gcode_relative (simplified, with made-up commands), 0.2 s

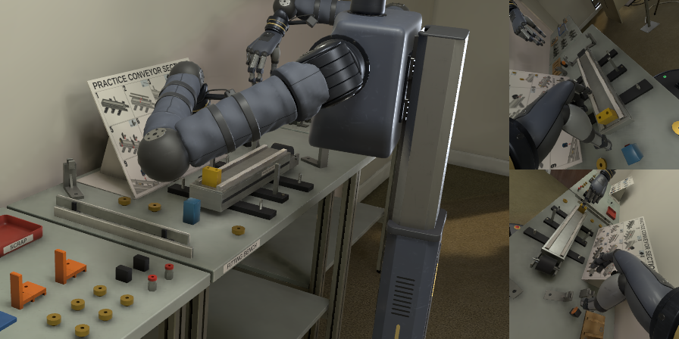R 389 -430 222, -1 1 -100, 27 96 0, 64, tips 15 7 125, 24 86 126, 6 86 126, -10 40 66, -21 40 59. L 360 25 136, 1 0 -100, 16 99 1, 72, tips 15 12 123, 15 -106 124, 6 -43 75, -10 -40 66, -22 -39 59. Base. Camera -216 1542 684, 28 -90 -33, -94 -32 7

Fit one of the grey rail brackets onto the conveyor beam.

T1 G91 G1 X0.0 Y0.0 Z0.0 A0.0 B0.0 C0.0 S63.7
T2 G91 G1 X15.4 Y19.3 Z-0.1 A0.0 B0.0 C2.0 S58.2
T2 M100 (thumb) -0.1 -15.1 2.0
T2 M100 (index) -0.1 9.3 2.2
